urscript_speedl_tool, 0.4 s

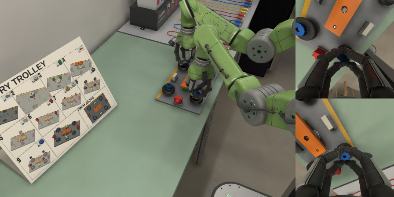R 166 732 999, 0 100 0, -56 0 83, 0, tips 20 -2 145, 18 3 146, -18 3 145, -18 -3 146. L 197 731 788, 0 100 0, 99 0 12, 0, tips 20 0 144, 18 -7 148, -18 -2 145, -18 4 146. Base. Camera 785, 0 69 72, 100 0 0

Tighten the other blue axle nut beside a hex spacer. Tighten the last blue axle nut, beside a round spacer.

speedl(in_tool([0.001, 0.000, 0.000, -0.01, 0.00, -2.18]), a=5) # right
rq_move(209) # right
set_thumb([-0.001, -0.062, 0.016]) # right
set_index([0.000, 0.075, 0.022]) # right
set_middle([0.000, 0.078, 0.023]) # right
set_ring([0.000, -0.078, 0.023]) # right
speedl(in_tool([0.000, 0.000, 0.000, 0.00, 0.00, -2.19]), a=5) # left
rq_move(210) # left
set_thumb([-0.001, 0.062, 0.013]) # left
set_index([0.000, -0.076, 0.021]) # left
set_middle([0.000, -0.072, 0.021]) # left
set_ring([0.000, 0.073, 0.023]) # left
set_base([0.000, 0.000, 0.000])
